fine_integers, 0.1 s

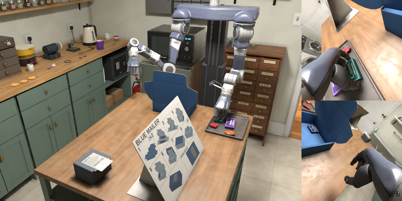R 421 -376 1048, 15 9 -99, 84 51 17, 22, tips 15 21 125, 15 73 125, 6 43 74, -10 40 66, -21 39 60. L 452 191 900, 0 0 -100, -100 7 0, 44, tips 15 -6 124, 15 -85 125, 6 -44 64, -10 -40 57, -22 -41 52. Base. Camera 1801 470 1685, -79 -42 -45, -47 88 -2
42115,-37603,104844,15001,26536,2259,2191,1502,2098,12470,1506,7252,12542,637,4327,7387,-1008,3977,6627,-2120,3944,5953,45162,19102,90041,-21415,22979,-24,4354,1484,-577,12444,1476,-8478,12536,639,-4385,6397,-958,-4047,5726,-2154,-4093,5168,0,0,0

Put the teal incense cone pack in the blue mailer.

42106,-37613,104848,15001,26535,2268,2188,1492,2112,12470,1478,7292,12511,633,4330,7381,-1012,3978,6621,-2174,3953,5919,45347,18879,92551,-21218,23168,-4,2875,1609,-2289,12444,1595,-6774,12426,638,-4483,6248,-1059,-4146,5637,-2130,-4112,5105,3,1,2
